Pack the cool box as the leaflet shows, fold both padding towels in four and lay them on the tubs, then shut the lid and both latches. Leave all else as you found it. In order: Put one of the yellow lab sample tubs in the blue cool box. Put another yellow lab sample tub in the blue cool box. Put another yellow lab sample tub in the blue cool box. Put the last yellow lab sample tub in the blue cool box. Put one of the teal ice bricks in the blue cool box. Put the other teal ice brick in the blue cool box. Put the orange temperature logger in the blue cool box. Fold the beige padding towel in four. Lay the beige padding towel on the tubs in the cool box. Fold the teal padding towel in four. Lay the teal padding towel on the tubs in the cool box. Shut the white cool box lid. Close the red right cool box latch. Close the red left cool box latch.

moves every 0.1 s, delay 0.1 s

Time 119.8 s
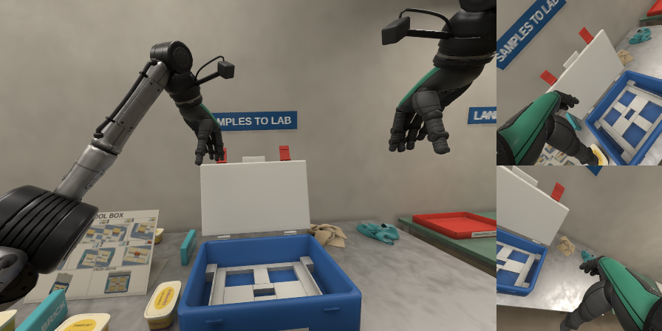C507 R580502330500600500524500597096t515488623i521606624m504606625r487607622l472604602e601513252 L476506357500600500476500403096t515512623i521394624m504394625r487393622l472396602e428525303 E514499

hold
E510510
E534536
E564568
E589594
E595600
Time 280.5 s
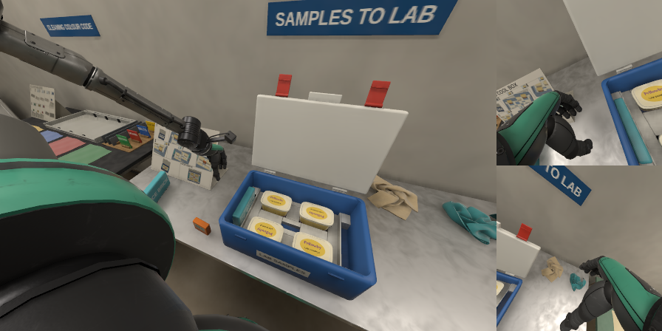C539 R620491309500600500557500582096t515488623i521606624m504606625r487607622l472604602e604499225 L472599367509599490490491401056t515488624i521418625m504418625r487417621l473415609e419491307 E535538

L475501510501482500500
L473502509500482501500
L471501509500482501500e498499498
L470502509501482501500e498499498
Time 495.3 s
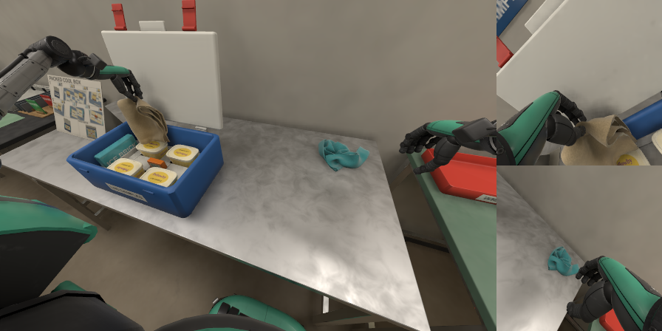C545 R597570324502598517508483598047t515516624i521578625m504577625r488578622l472580609e623550215 L395560402507597522472523407004t511462624i521444626m503443626r487451622l473450609e387537288 E520540

L497517491
L496516490
L496516489
L496515488
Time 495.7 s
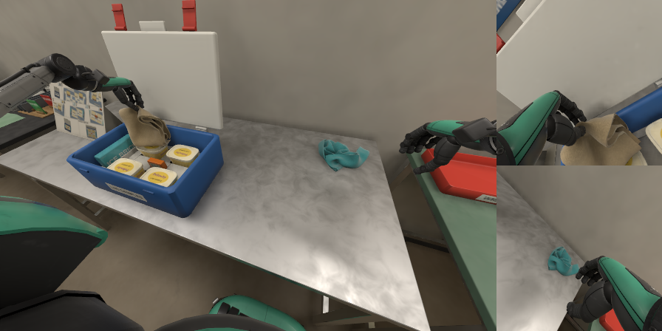C545 R597570324502598517508483598047t515516624i521578625m504577625r488578622l472580609e623550215 L393567399507597523472524407004t511462624i521444626m503443626r487451622l473450609e384535283 E520540

L496515487
L495514486
L495514486501500499500
L495514486e494493487
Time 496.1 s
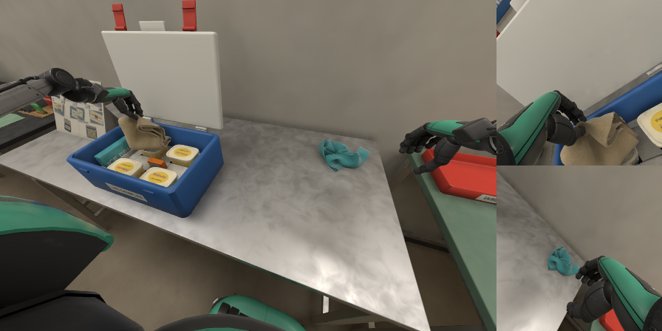C545 R597570324502598517508483598047t515516624i521578625m504577625r488578622l472580609e623550215 L392573394507597523472524407004t511462624i521444626m503443626r487451622l473450609e381532277 E520540

L495513486e495495488
L495512486
L494511486
L494512486
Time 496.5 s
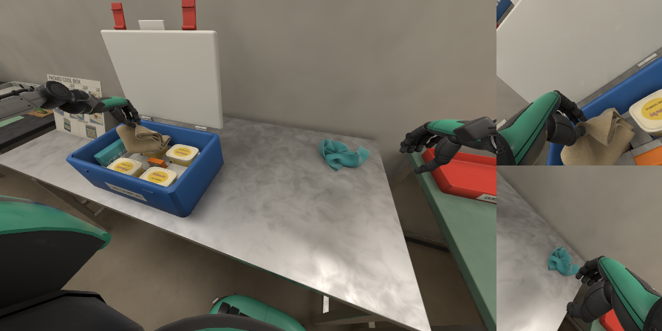C545 R597570324502598517508483598047t515516624i521578625m504577625r488578622l472580609e623550215 L390578388508597524472525407004t511462624i521444626m503443626r487451622l473450609e379529271 E520540

L494511486
L496511486
L496512486501500500500
L496512486
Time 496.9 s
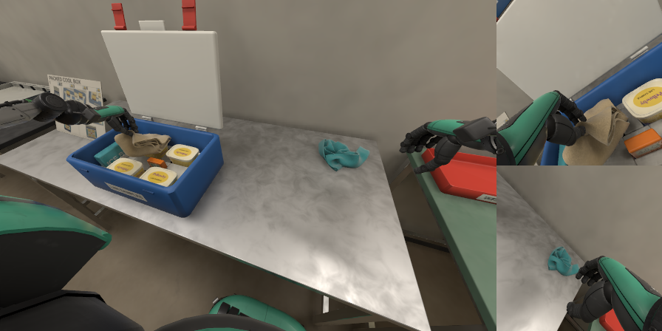C545 R597570324502598517508483598047t515516624i521578625m504577625r488578622l472580609e623550215 L388583382508597524472525407004t511462624i521444626m503443626r487451622l473450609e378526267 E520540

L495512485
L495512484
L495512484
L494512484
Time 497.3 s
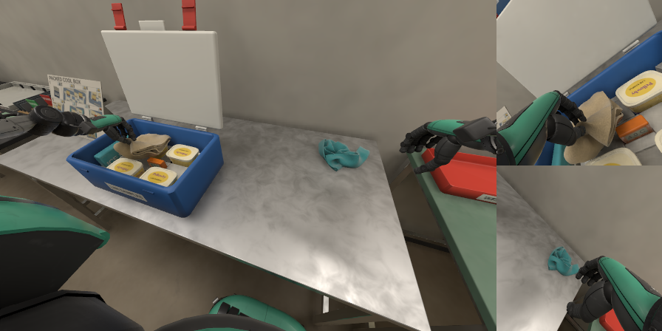C545 R597570324502598517508483598047t515516624i521578625m504577625r488578622l472580609e623550215 L386589376508597525472526408004t511462624i521444626m503443626r487451622l473450609e377524262 E520540

L494512484501500499500
L495511484
L496510485
L496509485501500500500
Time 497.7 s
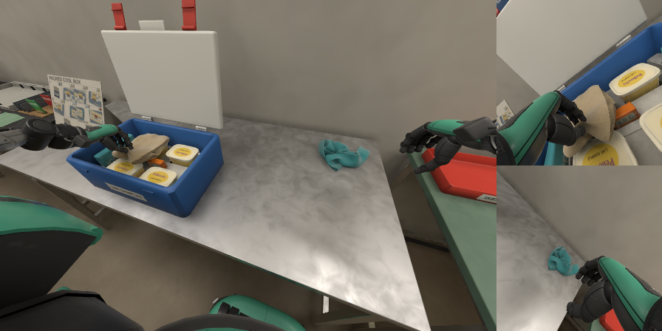C545 R597570324502598517508483598047t515516624i521578625m504577625r488578622l472580609e623550215 L384593370508596526473527408004t511462624i521444626m503443626r487451622l473450609e376524257 E520540

L495509485
L494508485
L494507487
L496505490e499508487
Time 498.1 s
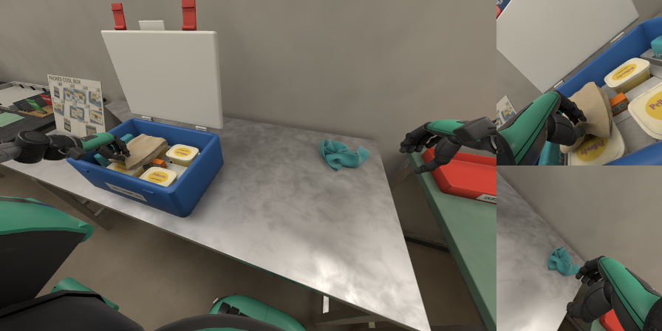C545 R597570324502598517508483598047t515516624i521578625m504577625r488578622l472580609e623550215 L381597364508596527473528408004t511462624i521444626m503443626r487451622l473450609e375525252 E520540

L498502494e499507492
Le499505496
L499500499500500500500
hold
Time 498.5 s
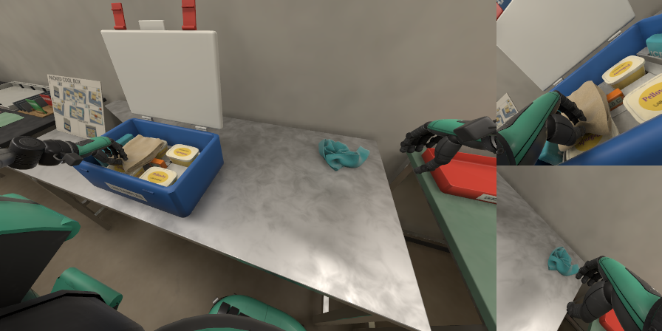C545 R597570324502598517508483598047t515516624i521578625m504577625r488578622l472580609e623550215 L380599361508596527473528408004t511462624i521444626m503443626r487451622l473450609e375528249 E520540

hold
hold
L500499501m501509496l500499500
L500498501t505485494i499508496m501504497r500495500l499494501
L500497502t504502499i500495499m501493499r500487500l498485501e501494502
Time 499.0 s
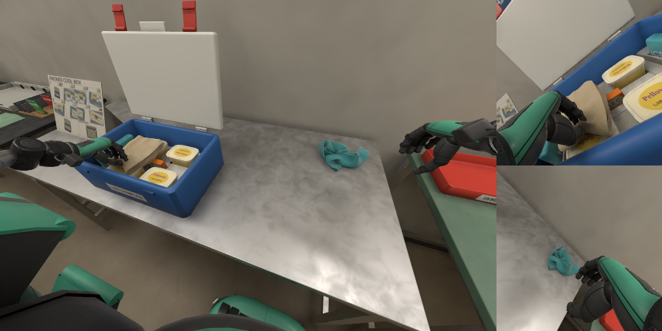C545 R597570324502598517508483598047t515516624i521578625m504577625r488578622l472580609e623550215 L380599361508596527473528408004t511462624i521444626m503443626r487451622l473450609e375529249 E520540

L501496502499500500500t504514500i500486500m500487499r499479499l500477500e501494504
L501497502t504517501i499486499m500487499r500483500l501483499
L501497502t502517500i499488499r501489499
Lt500507500i500496499r501496500l501497499
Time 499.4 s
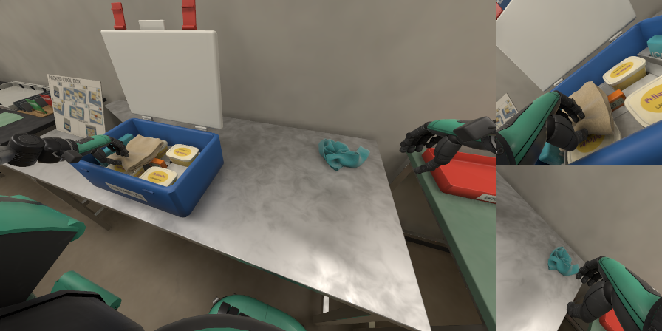C545 R597569324502598517508483598047t515516624i521578625m504577625r488578622l472580609e623550215 L380597361508596526472527408025t515472624i521432626m504432625r487432622l472430610e375526250 E520540

L500499500t500501500i500499500m500499500l500498500
Lm500501500
Lt500498500m500501500
L500498500i500501500
L500493500499500501500
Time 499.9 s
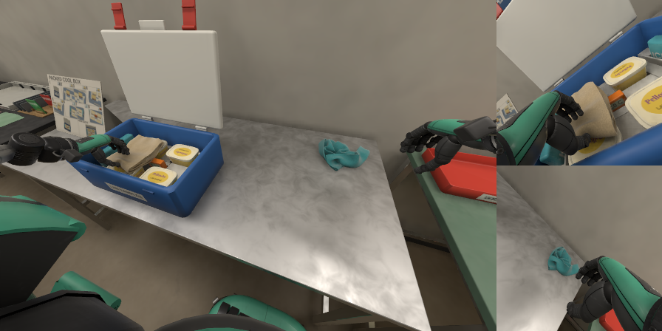C545 R597569324502598517508483598047t515516624i521578625m504577625r488578622l472580609e623550215 L380597362508596526472527408035t516478624i521428625m504429625r488428622l472426609e375526250 E520540

L500487500497501501500
L500480501496501501500
L500474502495501501500
L501471502496502502500
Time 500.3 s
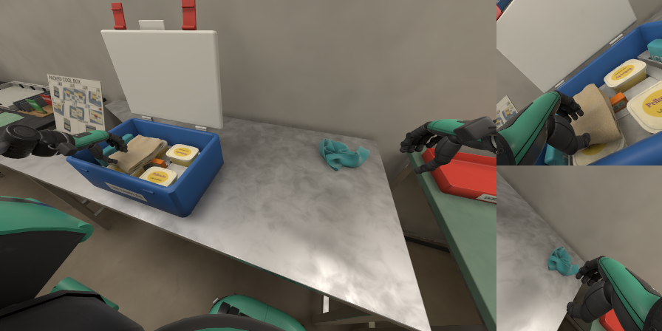C545 R597569324502598517508483598047t515516624i521578625m504577625r488578622l472580609e623550215 L380592362507597523471524407034t515478624i521429625m504429625r488428622l472426609e375523251 E520540

L503471501497504502500
L507471501497504501500
L510471501497504500500
L513472500498504501500
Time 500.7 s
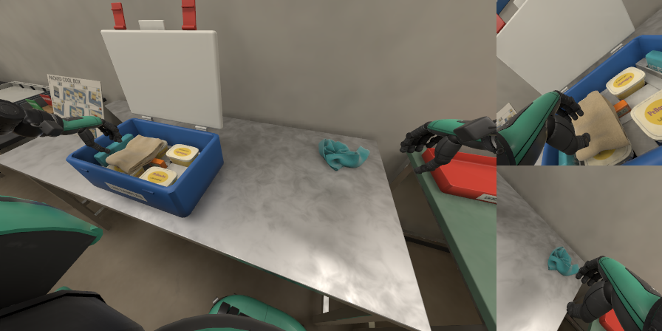C545 R597569324502598517508483598047t515516624i521578625m504577625r488578622l472580609e623550215 L382580362506598518467519407034t515478624i521429625m504429625r488428622l472426609e376519251 E520540

L515473500498504501500
L516474501498504501500
L516476502498504500500
L515481502498503500500
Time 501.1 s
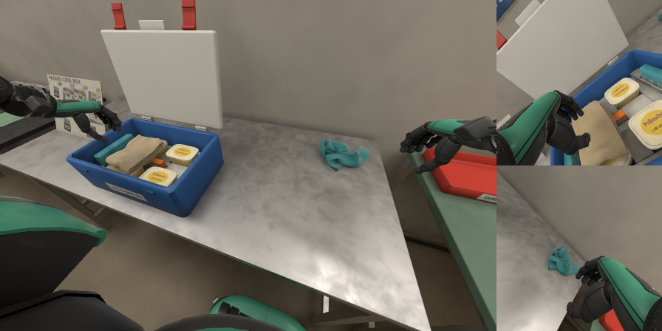C545 R597569324502598517508483598047t515516624i521578625m504577625r488578622l472580609e623550215 L387569362505599514462515409034t515478624i521429625m504429625r488428622l472426609e377517251 E520540

L512487501499502500500
L507493500
hold
hold
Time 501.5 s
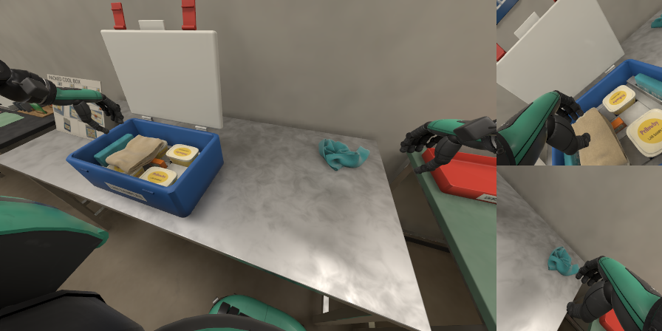C545 R597569324502598517508483598047t515516624i521578625m504577625r488578622l472580609e623550215 L392563363506599512459514410034t515478624i521429625m504429625r488428622l472426609e377516252 E520540

L500500500
R500500501t500504500i500497500m500497500r500497500l500497500 L502500500t500503500i500496500m500496500r500496500l500497500
R499502505500501499500t500506500i500495500m500495500r500495500l500495500 L509499498500501500500t500505500i500495500m500495500r500495500l500495500
R497504509500502498500t500505500 L517498494500502500500e501493496
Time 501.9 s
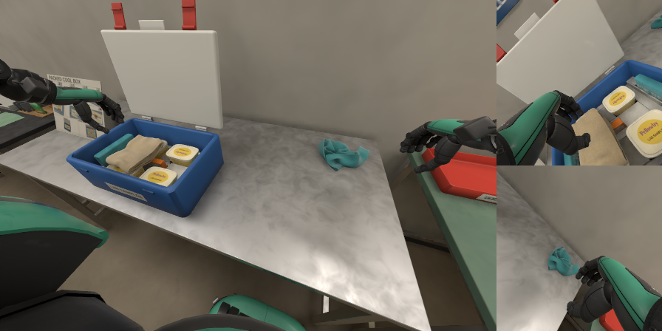C545 R597570325502598517508483598043t515517624i521576625m504576625r488577622l472578609e623550215 L393563363506599512459514410037t515479624i521427625m504427625r488426622l472424609e377516252 E520540

R494507516500503498500t500505500i500498500m500499500 L528497491500504500500
R493509521501503497500t500501500i500499500m500499500 L536496488501505500500
R492512523501504496500 L541497487501505499500
R492512523501504496500 L541496488501505499500
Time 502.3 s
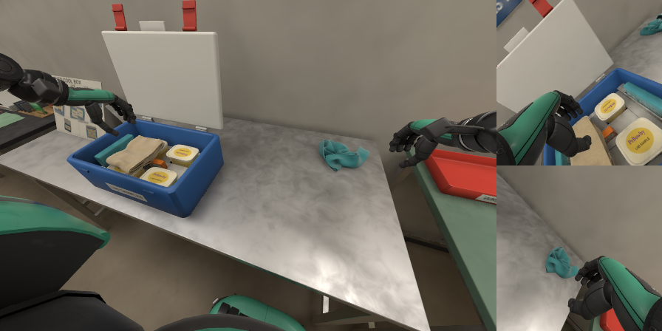C545 R595573332506598517511482598035t515522624i521573625m504573625r488573622l472575609e621553222 L405563359506599513454515413044t515483624i521424625m504424625r488423622l472421609e377514250 E520540

R491512523501504496500 L541496488500505499500
R491513523501504496500 L542496488500505499500
R491513524501505496500 L542496488501505499500
R491513524501505496500 L542496489501505499500
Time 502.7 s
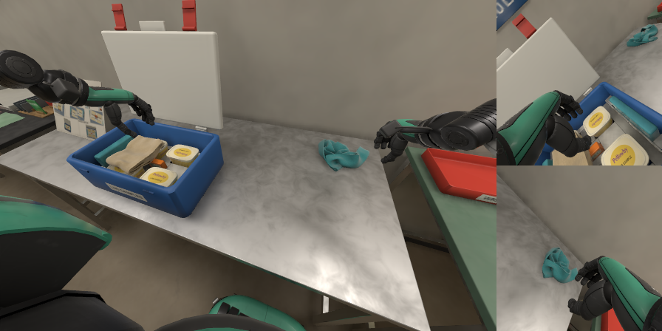C545 R592579341512598518516480597036t515522624i521572625m504572625r488573622l472575609e617558233 L423561354508599513448516416044t515483624i521424625m504424625r488423622l472421609e378511249 E520540

R492512523501504496500 L541497488501505499500e503494504
R491513523501504496500 L540499488501506499500e502495506
R492514522501504496500 L541500488500507499500
R494513522501504496500 L542500489500508499500
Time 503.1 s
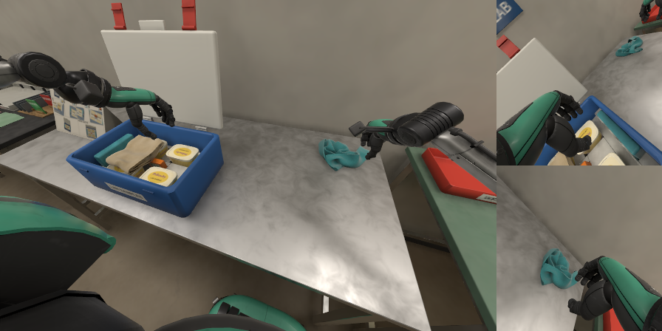C545 R588584351519597517521479595036t515522624i521572625m504572625r488573622l472575609e611562243 L440560349510599514442517421044t515483624i521424625m504424625r488423622l472421609e379509250 E520540

R494516522500504496500 L543502490501508499500
R493515522500504496500 L544501491501508499500
R492516522500504495500 L544501491501508499500
R493515522500504495500 L543502492500509499500
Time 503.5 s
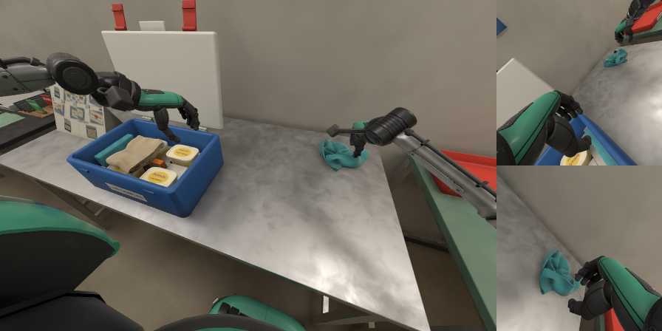C545 R586590360525596516526478594036t515522624i521572625m504572625r488573622l472575609e604564251 L458561345512598513433518428044t515483624i521424625m504424625r488423622l472421609e379511258 E520540

R492516521500504495500 L542503492500509499500
R492516520500504496500 L542503492500508499500
R492518520500504496500 L541503492501508499500
R493518519500504496500 L540503493501508499500
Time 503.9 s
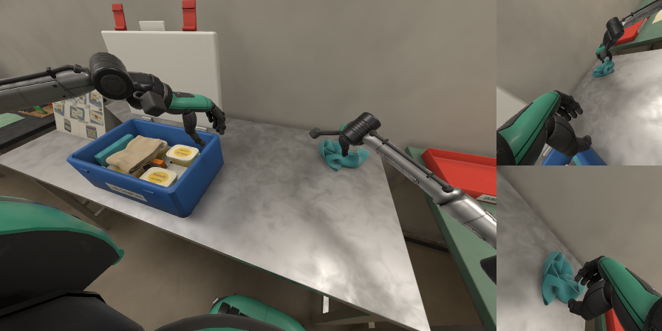C545 R583597369532594513530477593036t515522624i521572625m504572625r488573622l472575609e595565260 L475562342515598512425519436044t515483624i521424625m504424625r488423622l472421609e380522272 E520540

R494515515499503496500 L533503494501506499500
R495510511500502497500 L524502496501504499500
R497505505 L513501497501503500500
R499502501 L505500498
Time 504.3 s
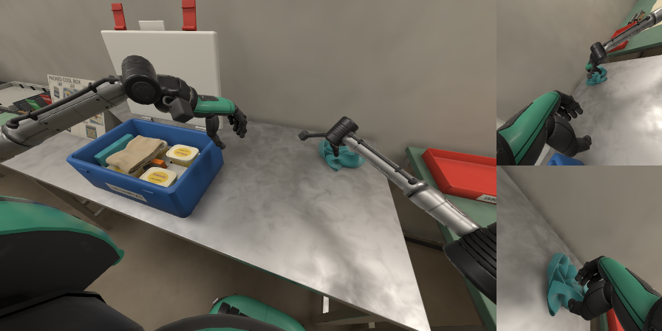C545 R581603374537592511532476592036t515522624i521572625m504572625r488573622l472575609e587565266 L488563340517598512420520443044t515483624i521424625m504424625r488423622l472421609e386542285 E520540

R500500499500501500500
hold
R500499500500500500500
hold
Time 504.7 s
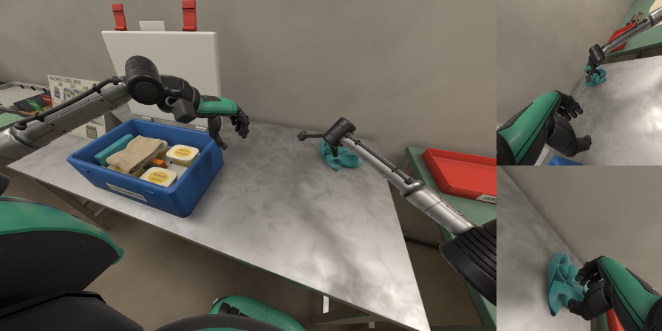C545 R581603375537592511533476591036t515522624i521572625m504572625r488573622l472575609e586565266 L488563340516598512420520444044t515483624i521424625m504424625r488423622l472421609e387543286 E520540

Rt500496501i500505501m500496498r500499499
Rt500486502i498516502m501483487r500487493l501494499
Rt500478501i496523501m502474469r501470475l505477490
Rt500472498i495527497m502476460r502469456l507466472
R500500500t500478497m502488466r501482458l505471458
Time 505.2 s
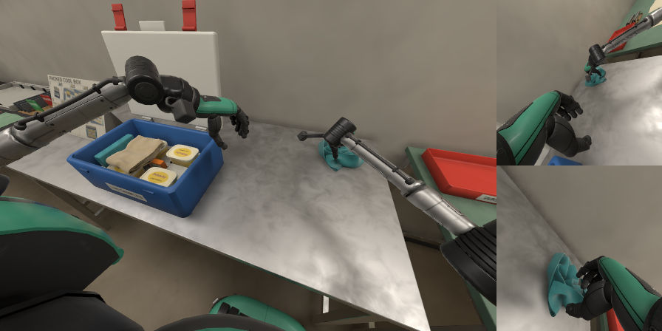C545 R581603375537592511533476591047t515509626i519588627m504555611r489558613l474566607e586565266 L488563340516598512420520444044t515483624i521424625m504424625r488423622l472421609e387543286 E520540

Ri498510497m501498483r500495471l502486464
Ri499503499m500499493r501500490l500498478
Rm500500495
Rm500500496r501500498
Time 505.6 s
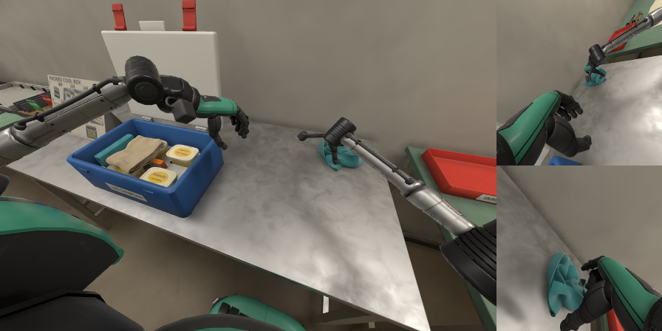C545 R581603375537592511533476591071t515488623i516606624m506543578r489539569l478538563e586565266 L488563340516598512420520444044t515483624i521424625m504424625r488423622l472421609e387543286 E520540

Rl501501499
hold
Rt500506502i500494502r500501498l500501499
R500501500t500512502i500487502
R499502501t500516501i500483501
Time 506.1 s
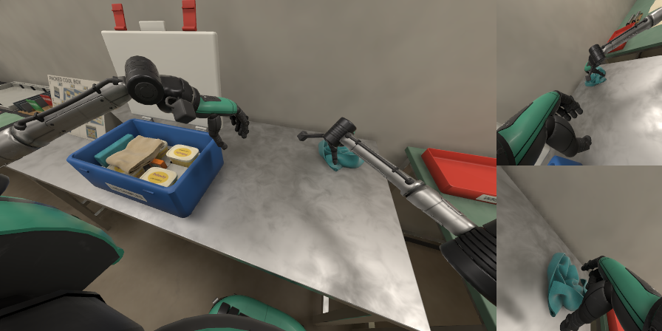C545 R581603375537592511533476591070t515489623i515605624m506543575r490540567l479539560e586565266 L488563340516598512420520444044t515483624i521424625m504424625r488423622l472421609e387543286 E520540

R499503502499500500500
R500505503t500508499i500490499
R500506504499500500500t500509500i500489500
R499506504499500501500t500513500i500487500
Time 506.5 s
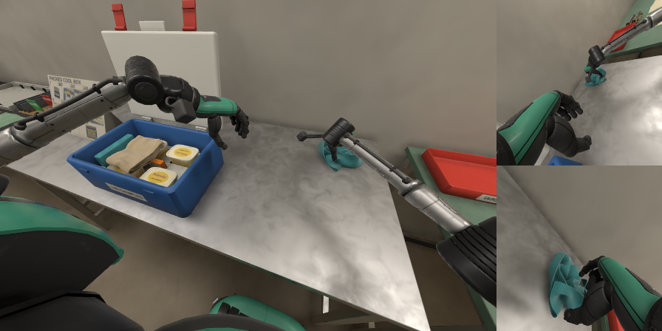C545 R581604376537592510533477592045t515505624i515587625m506543575r490540566l478539559e585565267 L488563340516598512420520444044t515483624i521424625m504424625r488423622l472421609e387543286 E520540

R499505504499500501500t500513500i500487500
R499505504t500510500i500494500
R498504504499500500500t500509500i500496500
R499503503t500499500
